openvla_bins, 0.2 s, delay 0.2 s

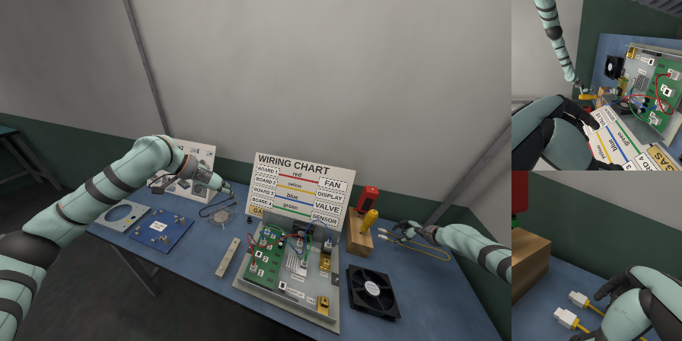R 556 253 675, -38 64 67, 45 -51 73, 33, tips 13 8 105, 12 71 106, 5 37 62. L -100 61 509, 21 39 90, -93 -21 31, 33, tips 13 -8 104, 13 -71 105, 5 -37 62. Base. Camera 643, 0 -82 -57

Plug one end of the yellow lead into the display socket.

125 131 134 128 129 129 72 128 132 128 128 125 128 128 128 128 128 128 128 128 128 128 106 128 128 128 128 128 128 128 128 128 128 128 128
